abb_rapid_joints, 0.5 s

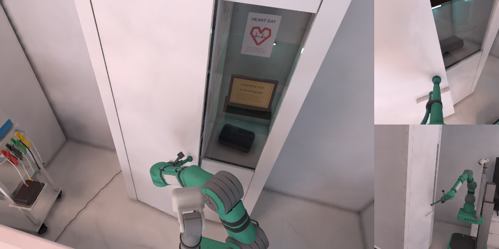R joints -60 1 27 107 -89 65 -65, 514 306 857, 78 -21 -59, -33 -94 -10, 40. Torso joints 381. Camera -278 130 1995, 66 17 -73, 27 -96 3
MoveAbsJ [-59.7,1.1,27.4,107.3,-88.7,64.5,-65.4], vmax, fine, tool0;
g_MoveTo 40.0;
Set_torso [380.8];

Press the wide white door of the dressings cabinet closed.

MoveAbsJ [-53.6,4.7,27.6,103.1,-93.4,61.6,-65.0], vmax, fine, tool0;
